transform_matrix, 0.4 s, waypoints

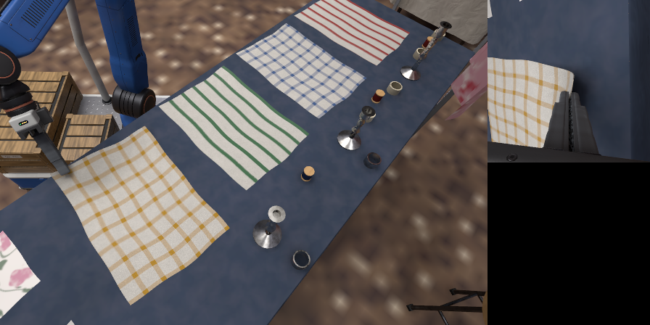R 228 -566 75, 31 -49 -81, -41 71 -58, 2. Camera 639 -957 791, 8 49 -87, 100 -4 7
matrix: -0.859 -0.405 0.312 0.228 -0.511 0.707 -0.489 -0.566 -0.022 -0.580 -0.814 0.075; gripper: 0.002

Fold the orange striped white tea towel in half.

matrix: -0.929 -0.313 0.199 0.239 -0.364 0.869 -0.334 -0.591 -0.069 -0.383 -0.921 0.115; gripper: 0.000
